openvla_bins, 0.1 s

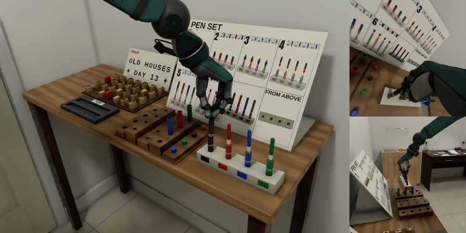R 89 -11 691, -1 94 33, 92 -12 37, 0, tips 14 35 124, 23 54 125, 5 47 123. Camera 1257, -7 -87 -48

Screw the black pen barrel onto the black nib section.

128 128 128 129 129 130 0 128 128 128 128 128 128 128 128 128
